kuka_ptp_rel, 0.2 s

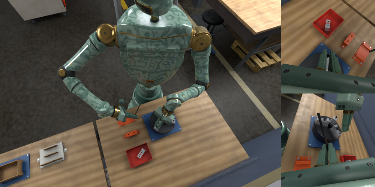R joints 59 53 -89 106 130 -39 72, 378 -85 156, -2 84 -54, 70 40 60, 4. L joints 21 23 -43 119 48 -92 -135, 427 58 142, 50 -36 -79, -58 -81 0, 9. Torso joints 430. Base. Camera 649 -25 1029, -45 -4 -89, -6 100 -1

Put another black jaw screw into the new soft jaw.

R: GRIP(0.0)
L: PTP_REL {A1 -0.19, A2 0.05, A3 -0.21, A4 -0.37, A5 -0.52, A6 0.75, A7 -0.30}
L: GRIP(0.0)
